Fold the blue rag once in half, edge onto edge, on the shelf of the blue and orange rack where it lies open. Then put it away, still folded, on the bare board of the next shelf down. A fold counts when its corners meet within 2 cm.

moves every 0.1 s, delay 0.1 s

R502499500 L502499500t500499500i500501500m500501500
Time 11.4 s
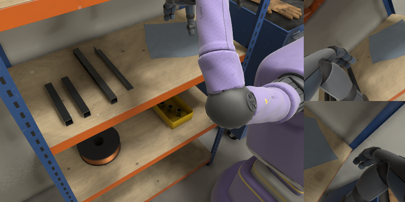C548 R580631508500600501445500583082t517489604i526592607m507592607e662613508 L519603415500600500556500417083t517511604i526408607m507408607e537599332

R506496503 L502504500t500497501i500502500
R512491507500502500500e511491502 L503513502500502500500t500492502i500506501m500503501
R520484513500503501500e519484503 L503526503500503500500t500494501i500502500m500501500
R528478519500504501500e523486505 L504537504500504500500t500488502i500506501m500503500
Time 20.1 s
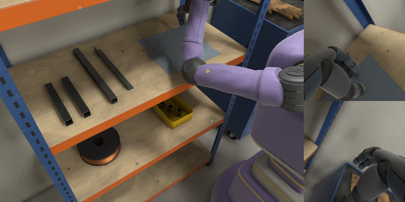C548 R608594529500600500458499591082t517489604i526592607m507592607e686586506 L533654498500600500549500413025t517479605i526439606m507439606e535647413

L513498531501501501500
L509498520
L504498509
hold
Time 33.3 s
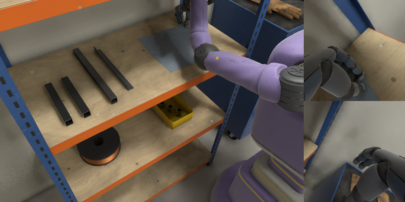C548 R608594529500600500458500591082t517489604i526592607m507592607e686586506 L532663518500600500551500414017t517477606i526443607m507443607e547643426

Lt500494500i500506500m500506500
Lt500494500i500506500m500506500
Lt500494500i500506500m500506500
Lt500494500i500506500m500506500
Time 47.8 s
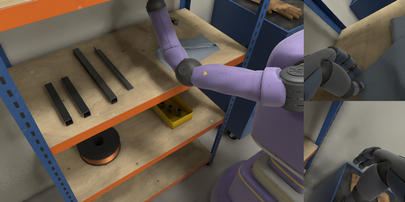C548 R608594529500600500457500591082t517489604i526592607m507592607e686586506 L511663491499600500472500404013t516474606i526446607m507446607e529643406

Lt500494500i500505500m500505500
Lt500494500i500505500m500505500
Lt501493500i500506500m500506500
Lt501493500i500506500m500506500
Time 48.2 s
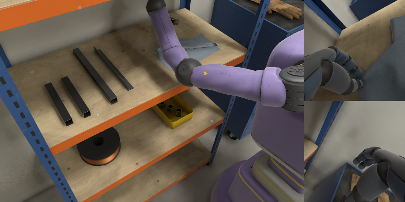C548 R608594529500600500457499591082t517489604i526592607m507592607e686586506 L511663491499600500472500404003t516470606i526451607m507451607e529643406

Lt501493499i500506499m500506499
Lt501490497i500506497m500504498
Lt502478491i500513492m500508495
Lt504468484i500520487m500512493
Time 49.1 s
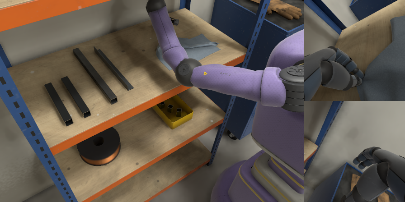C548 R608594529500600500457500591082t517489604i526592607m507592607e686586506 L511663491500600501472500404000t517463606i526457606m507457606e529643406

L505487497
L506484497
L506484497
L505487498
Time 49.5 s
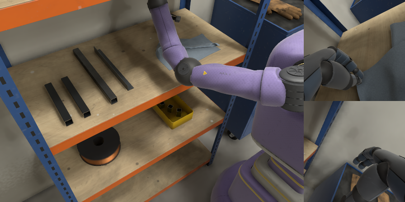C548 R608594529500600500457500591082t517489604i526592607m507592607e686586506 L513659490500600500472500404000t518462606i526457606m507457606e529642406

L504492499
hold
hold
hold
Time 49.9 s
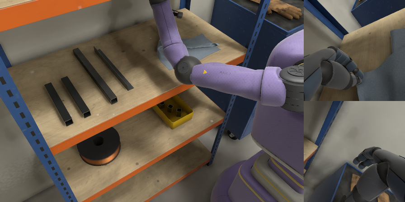C548 R608594529500600500458500591082t517489604i526592607m507592607e686586506 L514656490500600500472500404000t518462606i526457606m507457606e529640406

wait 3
L501498498500499500500
L502494491500495500500
L503488483500491500500
L504484476501487500500
L504481472501484500500
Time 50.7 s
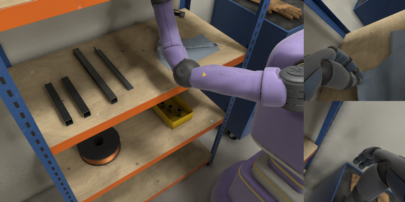C548 R608594529500600500457500591082t517489604i526592607m507592607e686586506 L514653487500600500479500402000t518462606i526457606m507457606e527642402

L504481471500483500500e489499475
L504483472500483500500
L504488474500483500500
L503494476500483499500
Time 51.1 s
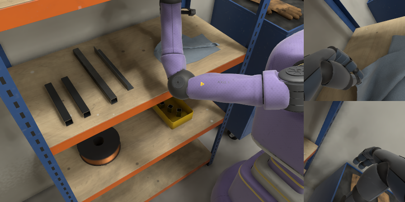C548 R608594529500600500458500591082t517489604i526592607m507592607e686586506 L516646475499600501503501400000t518461605i526458606m507458606e522642390

L502499477500483499500
L502503477500483500500
L502506478500483500500
L501508480500484500500
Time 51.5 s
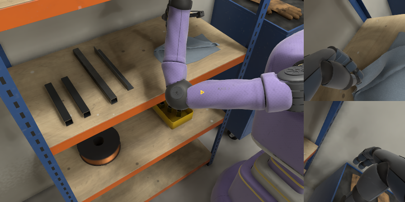C548 R608594529500600500457500591082t517489604i526592607m507592607e686586506 L517646465499600501529501404000t518461605i526458606m507458606e520644381

L501508482500485500500
L501507484500487500500
L501504490499492499500
L501500496
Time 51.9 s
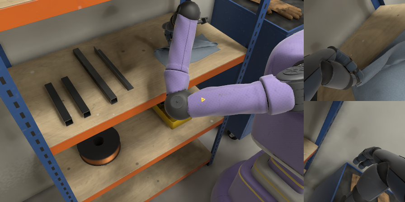C548 R608594529500600500457500591082t517489604i526592607m507592607e686586506 L517650457499600501550501413000t518461605i526458606m507458606e520646373

L501498500500500500500
hold
hold
L502499499
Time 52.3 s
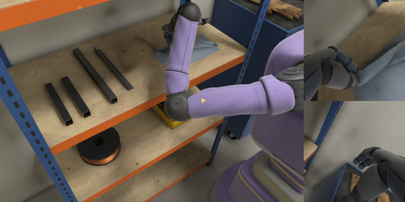C548 R608594529500600500458500591082t517489604i526592607m507592607e686586506 L517650456500600500552500415000t518461605i526458606m507458606e520646373

hold
hold
hold
hold
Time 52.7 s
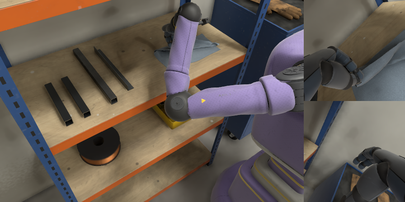C548 R608594529500600500457500591082t517489604i526592607m507592607e686586506 L517650456500600500552500414000t518461605i526458606m507458606e520646373

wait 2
L500491501
L498484503
L497483502
L496488498
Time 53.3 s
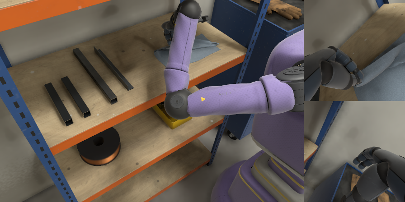C548 R608594529500600500458500591082t517489604i526592607m507592607e686586506 L517647457500600500552500414000t518461605i526458606m507458606e520645375

L496500493501499501500
L495512488502499501500
L495517486502500501500
L496518486502500501500
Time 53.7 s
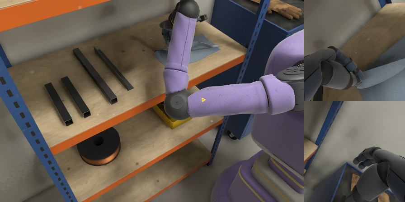C548 R608594529500600500457500591082t517489604i526592607m507592607e686586506 L514647454499600502552502415000t518461605i526458606m507458606e519645371

L497516487502500501500
L497513489501500501500
L499506494
L500501498
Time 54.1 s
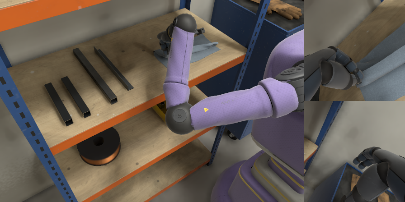C548 R608594528500600500458500591082t517489604i526592607m507592607e686586506 L512655449498600504552505415000t518461605i526458606m507458606e520646361

hold
hold
hold
hold
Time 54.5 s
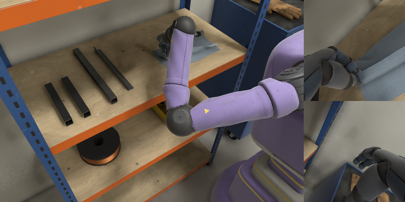C548 R608594529500600500458500591082t517489604i526592607m507592607e686586506 L512655449498600504552505415000t518461605i526458606m507458606e520647360

hold
L502502496501500501500
L504505492
L504507490502500501500e501496483
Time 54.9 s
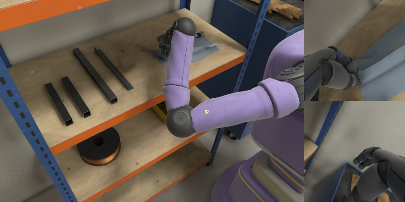C548 R608594529500600500457500591082t517489604i526592607m507592607e686586506 L512656448497600505552506415000t518461605i526458606m507458606e520647359

L504508490502500501500e502496482
L504508490502500501500
L504506491i500518488
L503503493t502480490i500512492m500506497
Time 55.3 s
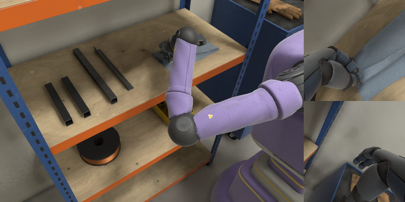C548 R608594528500600500457500591082t517489604i526592607m507592607e686586506 L514660444495600507552509415000t518461605i526458606m507458606e521645351

L503500496t500495497i500502498m500498499
L503498497t499510500i500490500m500492500
Lt499508500i500493500
L502498498t499514501i500490501m500489501
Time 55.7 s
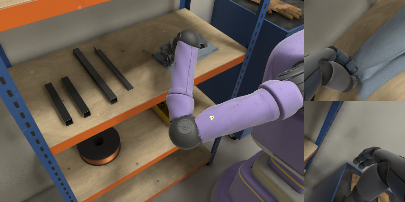C548 R608594529500600500458500591082t517489604i526592607m507592607e686586506 L514661442495600507552509415000t518465605i526453606m507453606e522644348

L503499497t499509500
L504499495t500505500
L505498493m500499500
L506498489
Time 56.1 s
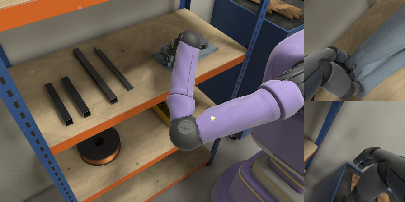C548 R608594529500600500457500591082t517489604i526592607m507592607e686586506 L515661441496600507552508415014t517475605i526445607m507445607e522643347

L508498485
L510497484
L510493485t500503500i500497500m500497500
L506484490
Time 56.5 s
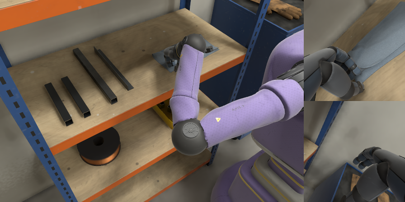C548 R608594528500600500457500591082t517489604i526592607m507592607e686586506 L519660435495600507552509415015t517475605i526445607m507445607e523637340

L503474495t500504500i500495500m500495500
L502472499
L501476500
L501486499
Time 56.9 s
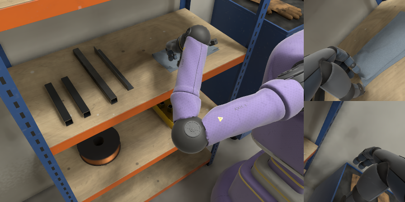C548 R608594529500600500458500591082t517489604i526592607m507592607e686586506 L520650433495600507552509415023t517479605i526440607m507440607e522634339

hold
hold
hold
L499502505501506501500t500499500i500501500m500501500
L497504510502513501500t500494499i500504499m500503499
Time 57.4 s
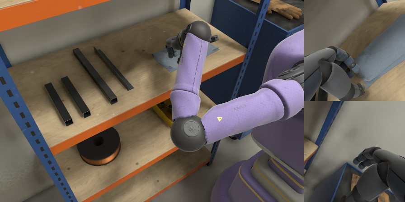C548 R608594528500600500457500591082t517489604i526592607m507592607e686586506 L520648433496600507552508415024t517479605i526440607m507440607e522634341

L496506513502516501500t500496500i500505500m500505500
L496506514502516501500t501493498i500505498m500503499
L496507514502517501500t500498500i500504500m500504500
L496507513502517501500i500504500m500504500
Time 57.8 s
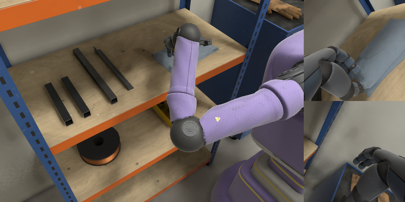C548 R608594528500600500457499591082t517489604i526592607m507592607e686586506 L518651439496599511532511406015t517475605i526444606m507444606e522638343

L497507511502516500500t499500501
L498507510501515500500t500498501i500504501m500504501
L499511506501509501500t500497500i500503500m500503500
L500515502m500501500
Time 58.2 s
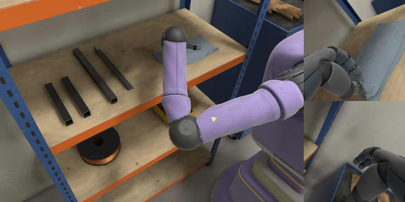C548 R608594528500600500457499591082t517489604i526592607m507592607e686586506 L516655444499599514508514401009t517473605i526448606m507448606e522642347

L500513496t501492498i500506498m500503499
L501510492t500498500i500500501m500500501
L501506488t500498500i500502499m500501500
L501504486t499502501i500498500m500498500
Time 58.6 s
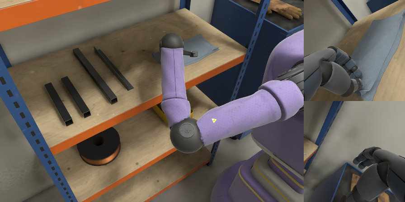C548 R608594528500600500457500591082t517489604i526592607m507592607e686586506 L515661444499599514506515401000t517468604i526452606m507452606e523643344

L501503489
L502504492
hold
Lt500504501
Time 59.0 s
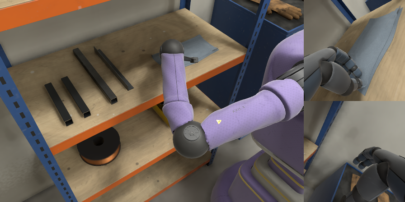C548 R608594528500600500458499591082t517489604i526592607m507592607e686586506 L515663439498599515506515401001t517466605i526450606m507450606e524638338

Lt500506501
Lt500506502
L501500499t500507502
L501493498t500506502
L502485497t500511501i500494500m500494500
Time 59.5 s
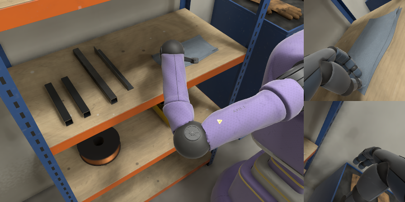C548 R608594529500600500458500591082t517489604i526592607m507592607e686586506 L515663439498599515506515401001t516467604i526450606m507450606e524638338

L507477494498496500500
L513475490497492499500t500505499i500495500m500495500
L515477489497491500500t500505499i500493500m500493500
L514482490497491500500t500504500
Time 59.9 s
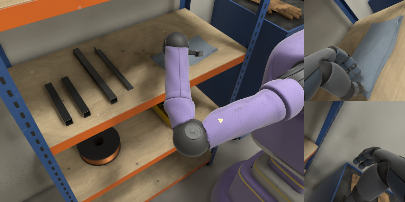C548 R608594528500600500457500591082t517489604i526592607m507592607e686586506 L518655437499599512512512401017t516477606i526444606m507444606e523634337

L509490494
hold
hold
hold
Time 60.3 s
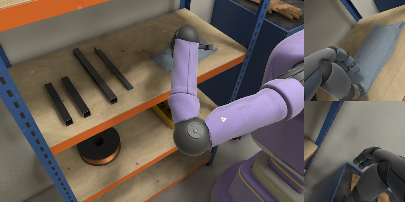C548 R608594529500600500458500591082t517489604i526592607m507592607e686586506 L521650434498600509520509402027t516481606i526439606m507439606e523632336

L498503503498505500500t501495500i500501500
L495507507496511500500t501488498i500506499m500503500
L493510509496514500500t500494500i500504500m500504500
L493511509496514500500t500497500i500504500m500504500
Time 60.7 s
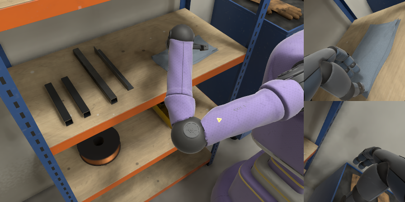C548 R608594529500600500458500591082t517489604i526592607m507592607e686586506 L519653436499600506509506401018t517474605i526441606m507441606e522636341

L494511508496513500500t500499501i500504501m500504501
L496511507497512500500t500498500i500504500m500504500
L498511504498507500500t500497500i500505500m500505500
L500511501m500503500
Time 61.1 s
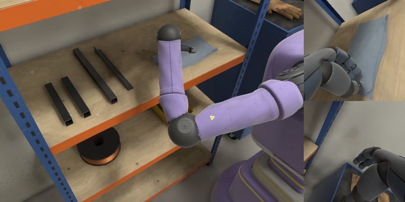C548 R608594529500600500457500591082t517489604i526592607m507592607e686586506 L516658440500600501491501400011t517472606i526446606m507446606e521643349

L501512500t501492498i500505498m500503499
L501510499t500498500i500502500m500502500
L501505499t500493498i500506498m500503499
Lt501491496i500507497m500503499
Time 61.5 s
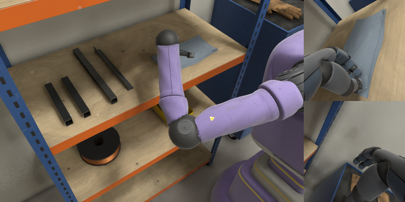C548 R608594528500600500457499591082t517489604i526592607m507592607e686586506 L516663440500600500490500400002t517467605i526450606m507450606e522644349

L501502498501500500500t500494498i500505498m500501499
Lt500505501i500497501m500496501
L501500496501500500500t499510503i500494502m500493502
L501501496t499513503i500491502m500491502
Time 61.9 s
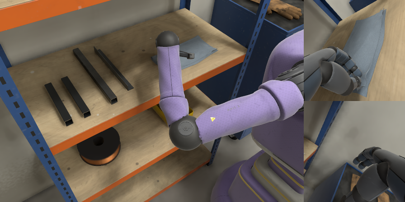C548 R608594529500600500458500591082t517489604i526592607m507592607e686586506 L516663439500600502490502401000t517464603i526452605m507452605e522644348

L501501496501500500500t499513502i500491502m500491502
L501502496t500515501i500490501m500490501
L500502496t500516501i500492501m500492501
L500502496500500500500t500517502i500491501m500491501
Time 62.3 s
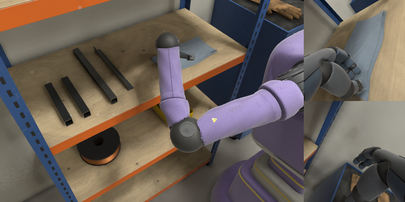C548 R608594529500600500457500591082t517489604i526592607m507592607e686586506 L516663438500600503490503401015t517473604i526442606m507442606e522643345

L501502496t499515502
L501503496t499513501
L501503497500500499500i500502500m500502500
L501502498t501496500i500504499m500503499
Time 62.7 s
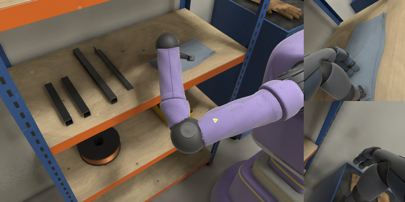C548 R608594529500600500457500591082t517489604i526592607m507592607e686586506 L516663437499600504490504401033t516484605i526435607m507435607e522642344

L501494498t501485498i500508497m500505498
L501485498t502476495i500513496m500507498
L502479497501497500500t502476493i500514495m500507498
L504479495501494500500t500508502i500497502m500497502
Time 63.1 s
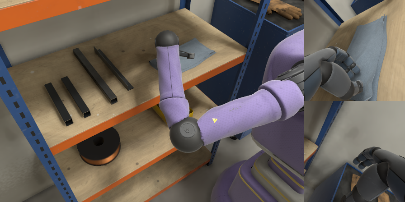C548 R608594529500600500457500591082t517489604i526592607m507592607e686586506 L516659437500600504491504401008t517468603i526444605m507444605e522641344

L505483492502489501500t499516504
L505488490502485501500
L506490489502483500500m500498500
L506491489502482500500
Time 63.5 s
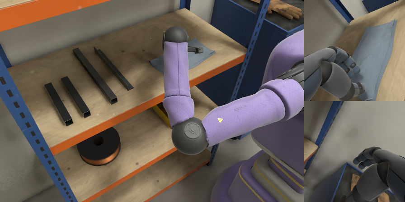C548 R608594528500600500457499591082t517489604i526592607m507592607e686586506 L517653434499600506509506401023t517478605i526440607m507440607e523635339

L507491489502483500500
L507492489502485500500
L504495493502491500500
L502498497501497500500
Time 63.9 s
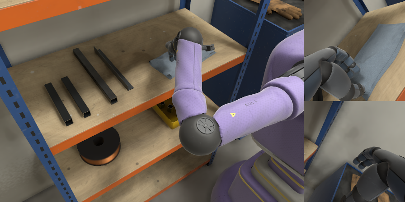C548 R608594528500600500458500591082t517489604i526592607m507592607e686586506 L520650430497600508532509406024t517480606i526440607m507440607e526622331

hold
hold
hold
hold
L502498498
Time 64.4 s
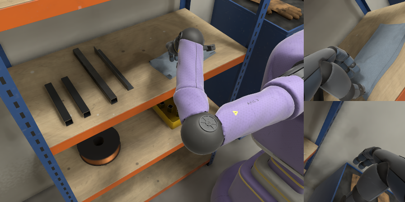C548 R608594528500600500457500591082t517489604i526592607m507592607e686586506 L520650430497600509533509406024t517480606i526440607m507440607e526619330

hold
hold
hold
Lt500494500i500505500m500505500
hold
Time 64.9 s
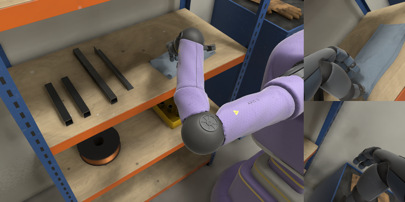C548 R608594528500600500457500591082t517489604i526592607m507592607e686586506 L520650430497600509533509406024t517480606i526440607m507440607e526619329

Li500505500m500505500
Lt500496500i500505500m500505500
Lt500496500i500505500m500505500
Lt500499500i500501500m500501500
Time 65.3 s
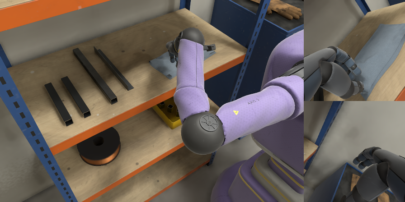C548 R608594528500600500457500591082t517489604i526592607m507592607e686586506 L520650430497600509533509406011t517473606i526447607m507447607e526619329

Lt501493498i500505498m500503499
Lt500499500i500501500m500501500
Lt500494498i500505498m500503499
Lt501489496i500509496m500504498
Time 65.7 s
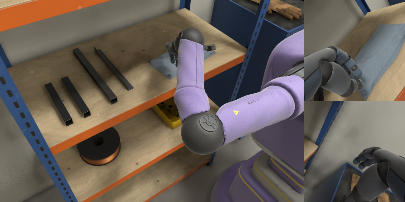C548 R608594528500600500457500591082t517489604i526592607m507592607e686586506 L520650430497600509533509406004t517469605i526450606m507450606e526619329

Lt500502500i500499500m500499500
Lt500500501i500501500m500499501
Lt500501501
L500500500498503500500t500499500i500501500
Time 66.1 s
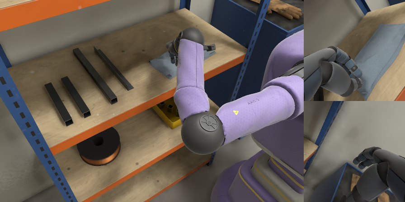C548 R608594528500600500457500591082t517489604i526592607m507592607e686586506 L520650430497600509533509406000t517467604i526452605m507452605e526619329

L497504502496509500500t500502500i500499500m500498500
L495507504494513500500t499505501i500496501m500496501
L495508505493515500500t499506501i500496501m500496501
L496508506493515499500t500506501i500496501m500496501
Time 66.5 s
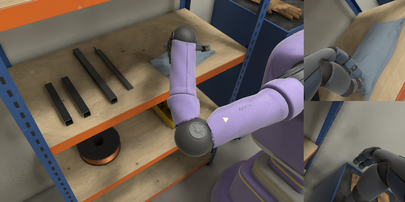C548 R608594528500600500457500591082t517489604i526592607m507592607e686586506 L518652431498600504522504403001t517468604i526450606m507450606e524630335

L496507506493515499500
L497507506494515500500i500498500m500498500
L498507505494515500500
L498508503495511500500t500501500i500499500m500499500
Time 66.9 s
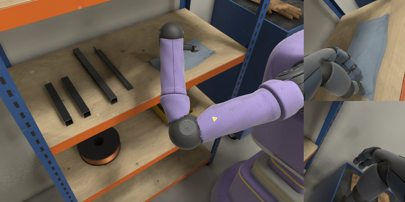C548 R608594528500600500457499591082t517489604i526592607m507592607e686586506 L516656433499600493496493400011t517473605i526446607m507446607e521640346

L499509502
L500510501
L501511499
L501508499
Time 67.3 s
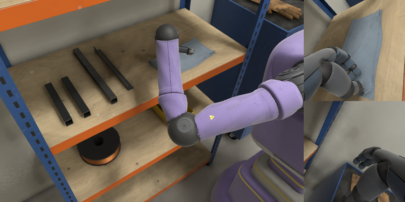C548 R608594528500600500457499591082t517489604i526592607m507592607e686586506 L515661434498599490489489401012t517474605i526446607m507446607e521643350

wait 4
Li500499500m500499500
L501500500
hold
hold
L501501500
